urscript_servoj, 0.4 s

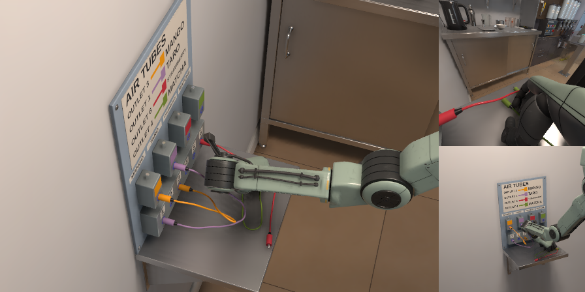R joints -8 35 50 -36 -101 158, 675 -71 1, 37 -30 -88, -77 -62 -12, 13, tips 22 33 129, 23 79 130, 8 52 89, -14 48 79. Torso joints 731. Camera 421 879 1291, 20 -61 -77, -94 -33 1
servoj([-0.1475, 0.6136, 0.8701, -0.6344, -1.7587, 2.7659])
rq_move(225)
set_thumb([0.022, 0.033, 0.129])
set_index([0.023, 0.079, 0.130])
set_middle([0.008, 0.052, 0.089])
set_ring([-0.014, 0.048, 0.079])
set_torso([0.731])

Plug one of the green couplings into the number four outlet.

servoj([-0.1455, 0.6190, 0.8571, -0.6344, -1.7476, 2.7690])
set_index([0.023, 0.080, 0.130])
set_middle([0.008, 0.052, 0.090])
set_ring([-0.014, 0.048, 0.080])
